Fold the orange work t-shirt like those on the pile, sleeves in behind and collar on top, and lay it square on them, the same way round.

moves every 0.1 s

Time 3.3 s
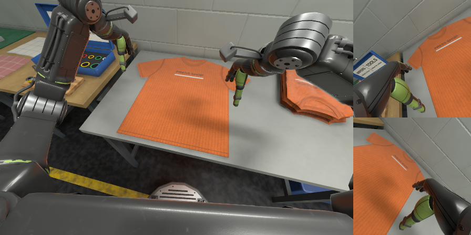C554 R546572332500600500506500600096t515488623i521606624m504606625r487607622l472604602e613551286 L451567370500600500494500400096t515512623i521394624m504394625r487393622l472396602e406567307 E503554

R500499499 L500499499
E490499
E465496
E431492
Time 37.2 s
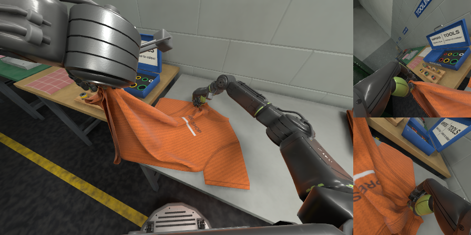C548 R530624388498600502423497564000t517541622i519557626m505554624r487550622l472552609e584577306 L453545321472591531562542433000t512453621i522445626m502444626r488451622l472449609e414485268 E497548

R502496497499501499500 L498498499500501500500
R503489495499502499500 L497497498499502500500
R503484495500503500500 L497496498499502499500
R503482495501503500500 L496496497500502499500
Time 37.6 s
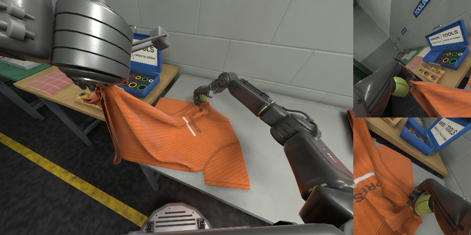C548 R531621387498600502424498566000t517541622i520557626m505554624r487550622l472552609e586576305 L452545321473591531560541431000t512454621i522445626m502444626r488451622l472449609e411486267 E497548

R503480494501502500500 L496496498500503500500
R503479494500502500500 L496496498499503500500
R503478494500503500500 L496496498499503499500
R504476493500504500500 L496496497499504499500
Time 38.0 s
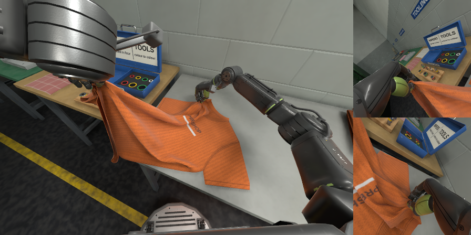C548 R532611384498600503428497569000t517541622i520557626m505554624r487550622l472552609e590573304 L450543321476592531557539428000t512454621i522445626m502444626r488451622l472449609e407487265 E497548

R505474491500504500500 L495496497499504500500
R506473490500503500500 L494495497499504500500
R507471489500504500500 L494495497498504499500
R506470488500505501500t504532482 L494495497498505499500
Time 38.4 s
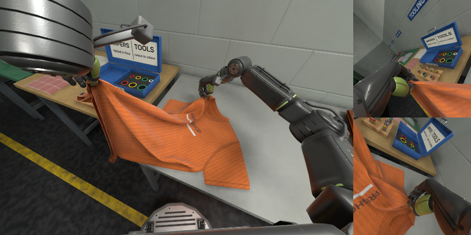C548 R535600380498600503432497573000t517541622i520557626m505554624r487550622l472552609e595569302 L448542320478593530553537423000t512454621i522445626m502444626r488451622l472449609e402489262 E497548

R507469487500505501500e514486494 L493494497498505499500
R509468486501505500500 L492494497499505499500
R510467484501506500500m500490495 L492494497498506499500
R511466482501508501500 L492494497498507499500
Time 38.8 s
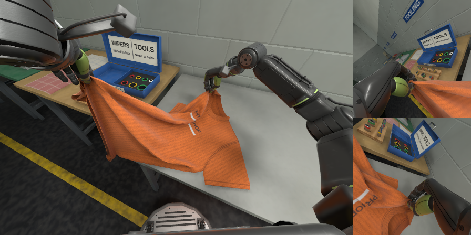C548 R539588375498600504437495578000t516541622i520557626m505555624r487550622l472552609e602563299 L445540319481594529547535419000t512454621i522445626m502444626r488451622l472449609e395493259 E497548

R512466481501508501500 L492494497498507499500
R512466480501508500500 L492494497498506499500
R512465480501509500500 L492493497498506499500e483516497
R513465479501509500500 L491493497498507499500e482519498
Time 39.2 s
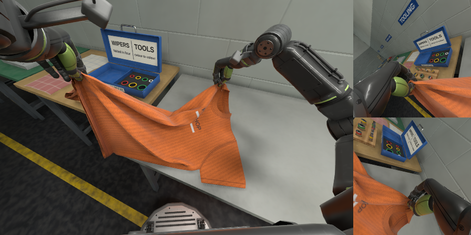C548 R545572366498600507450493586000t516541622i520557626m504555625r487550622l472552609e608558295 L442537318486595527538531413000t512454621i522445626m502444626r488451622l472449609e387499256 E497548

R513466477501509501500 L491494497498507499500
R513467475501509501500 L491493497498507499500
R514467475502509500500r500499500 L492492497498507499500
R515468475502508500500 L492492497498506499500e489515496
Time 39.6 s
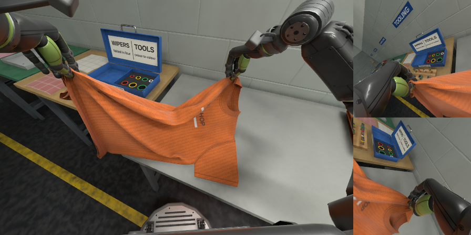C548 R550560357498599510460490591000t516541622i520557626m504555625r487550622l472552609e613552290 L439535318490596526530528409000t512454621i522445626m502444626r488451622l472449609e381505253 E497548

R514469475501508501500 L492493497498506499500e489516498
R513471475501508501500 L493494497497506499500e490514498
R513473475501508500500 L493494497498506499500
R514475476501507500500 L492494497498506499500
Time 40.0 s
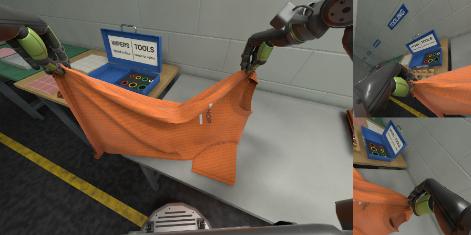C548 R556547347498599513472487595000t516541622i520557626m504555625r487550622l472552609e617547285 L436532317493597523522524406000t512454621i522445626m502444626r488451622l472449609e377511252 E497548

R514477477501507500500 L492494497498505499500
R513479477500507500500 L494495498498505499500
R512481478500506500500 L495495498499505500500
R510482480501505500500 L495496498499504500500
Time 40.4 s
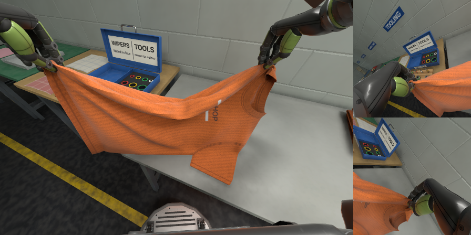C548 R562538336499599514482486597000t515541622i520557626m504555625r487550622l472552609e619543281 L433530316496598521514521403000t512453621i522445626m502444626r488451622l472449609e374515250 E497548

R509484482501505500500 L495496498498504499500
R509486483500505501500e504492492 L495496498498504499500
R509488485500504500500e504491491 L495496498499503500500
R508489486501504500500 L496496498499503500500
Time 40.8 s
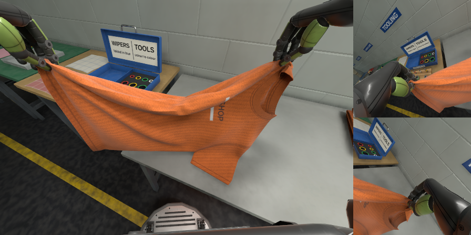C548 R565533330500599515488485598000t515541622i520557626m504555625r487550622l472552609e621540277 L431530316498598519510519402000t512453621i522445626m502444626r488451622l472449609e373517248 E497548

R507490486501504500500 L497496498
R507491486500504500500e505492489 L497496499500502499500
R507492486500503500500 L497496499499503499500
R506492487501503500500 L497497498
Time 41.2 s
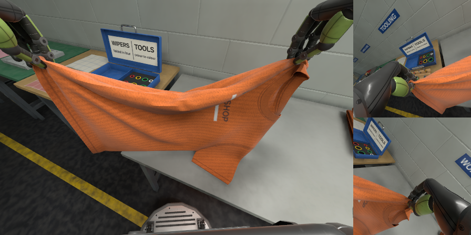C548 R569529325500599516494484598000t515541622i520557626m504555625r487550622l472552609e623537273 L430528316499598517506518402000t512453621i522445626m502444626r488451622l472449609e372518248 E497548

R503495492 L498498499500501500500
hold
L500499500
hold
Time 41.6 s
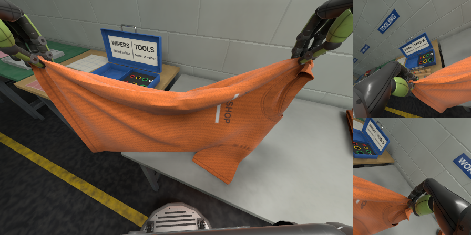C548 R569528323501599517495483598000t515541622i520557626m504555625r487550622l472552609e623537273 L429528315499598517506517402000t512453621i522445626m502444626r488451622l472449609e372519248 E497548

hold
hold
hold
hold
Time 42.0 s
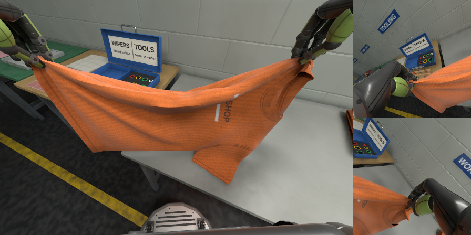C548 R569528323501599517495483598000t515541622i520557626m504555625r487550622l472552609e623537273 L429528315499598517506517402000t512453621i522445626m502444626r488451622l472449609e372519248 E497548

hold
hold
hold
hold
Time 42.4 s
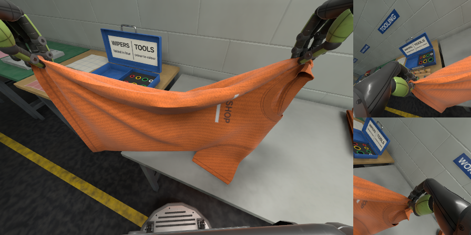C548 R569528323501599517495483598000t515541622i520557626m504555625r487550622l472552609e623537273 L429528315499598517506517402000t512453621i522445626m502444626r488451622l472449609e372519248 E497548

hold
hold
hold
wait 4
R501499500
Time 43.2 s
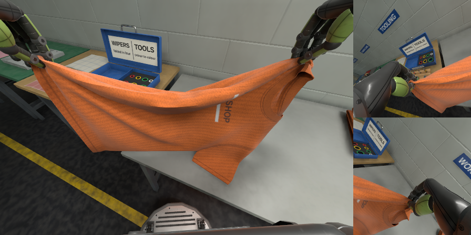C548 R569528323501599517495483598000t515541622i520557626m504555625r487550622l472552609e623537273 L429528315499598517506517402000t512453621i522445626m502444626r488451622l472449609e372519248 E497548

R503499500
R506499500500500501500
R509498500 L499499499
R511498500 L498499499499501500500
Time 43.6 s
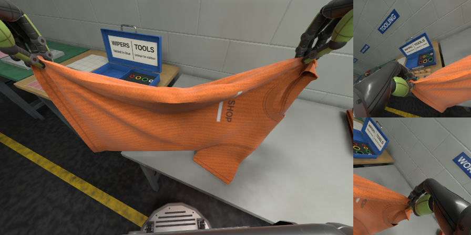C548 R572528323500599517495483598000t515541622i520557626m504555625r487550622l472552609e624537271 L429528315499598517506517402000t512453621i522445626m502444626r488451622l472449609e372519248 E497548

R511498500 L498500500
R511498501500500501500 L498500500
R509498501
R507499500 L499499499
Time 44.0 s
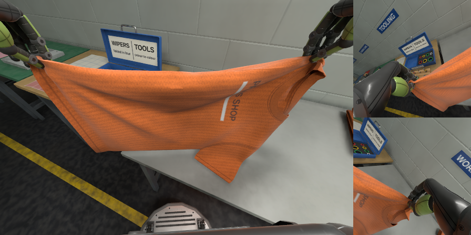C548 R576528324499599517495483598000t515541622i520557626m504555625r487550622l472552609e625539268 L428528315500599516505516401000t512453621i522445626m502444626r488451622l472449609e372519248 E497548

hold
L499499499
hold
hold
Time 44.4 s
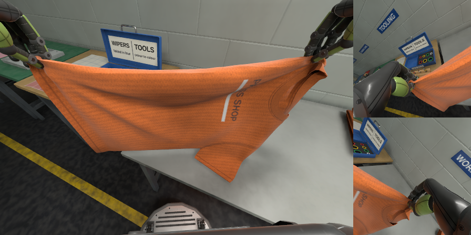C548 R577528324499599517495483598000t515541622i520557626m504555625r487550622l472552609e626539268 L428528315500599517505517401000t512453621i522445626m502444626r488451622l472449609e371519247 E497548

hold
hold
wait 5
B499499493
B496498480
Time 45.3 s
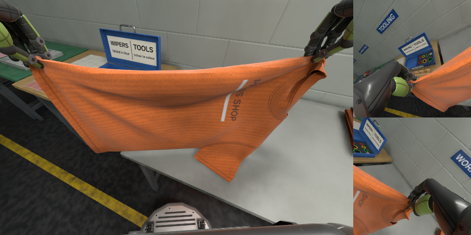C548 R577528324499599517495483598000t515542622i520557626m504555625r487550622l472552609e626539269 L428528315500599516505516401000t512453621i522445626m502444626r488451622l472449609e372519246 E497548

B493497464
B491496451
B489495440
B487495432
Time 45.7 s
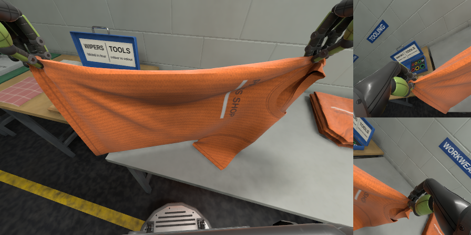C548 R577528324499599517495483598000t515542622i520557626m504555625r487550622l472552609e626539267 L428528315500599517505517401000t512453621i522445626m502444626r488451622l472449609e372519247 E497548

R501499499 B486495429
B486495429
B487495433
B489495440
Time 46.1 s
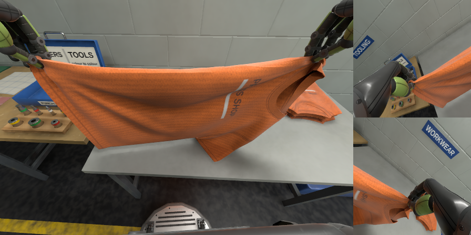C548 R577528324499599517495483598000t515542622i520557626m504555625r487550622l472552609e624539271 L428528315499599517505517401000t512453621i522445626m502444626r488451622l472449609e370519245 E497548

B491496450
B493497463
B496498478
hold
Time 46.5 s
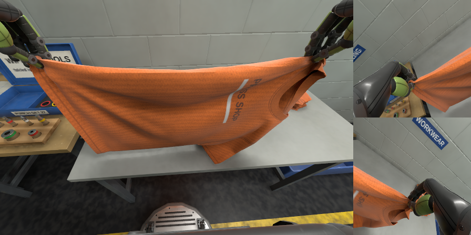C548 R577528324499599517495483598000t515542622i520557626m504555625r487550622l472552609e625539268 L428528315499599517505517402000t512453621i522445626m502444626r488451622l472449609e371519248 E497548

hold
hold
hold
hold
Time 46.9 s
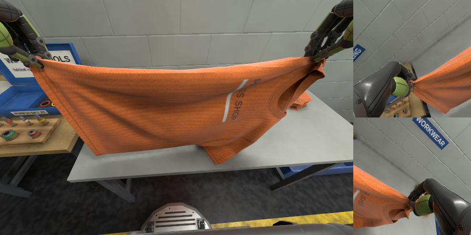C548 R577528324499599517495483598000t515542622i520557626m504555625r487550622l472552609e626539267 L428528315500599516505516401000t512453621i522445626m502444626r488451622l472449609e372519247 E497548

hold
hold
hold
hold
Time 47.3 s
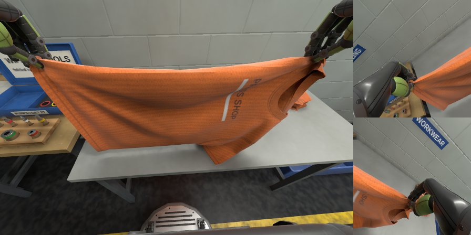C548 R577528324499599517495483598000t515542622i520557626m504555625r487550622l472552609e626539267 L428528315500599517505517401000t512453621i522445626m502444626r488451622l472449609e371519247 E497548

hold
hold
hold
hold
